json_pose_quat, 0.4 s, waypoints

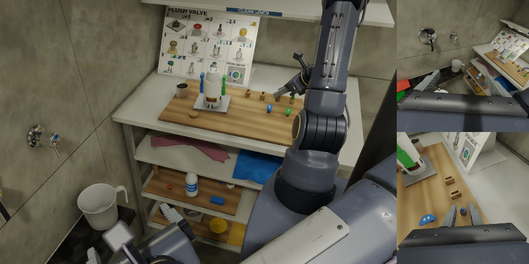R 207 -589 54, 67 -22 -71, -31 -95 0, 30. L 309 284 295, 68 -59 -44, -59 -79 17, 110. Base. Camera 116 498 707, 29 -72 -63, -93 -36 -1
{"right": {"position": [0.207, -0.589, 0.054], "rotation": [0.060, 0.913, -0.143, 0.376], "gripper": 0.030}, "left": {"position": [0.309, 0.284, 0.295], "rotation": [0.231, 0.818, -0.223, 0.477], "gripper": 0.110}, "base": [0.000, 0.000, 0.000]}

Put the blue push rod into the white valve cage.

{"right": {"rotation": [0.061, 0.913, -0.143, 0.376], "gripper": 0.000}, "left": {"position": [0.309, 0.285, 0.295]}}
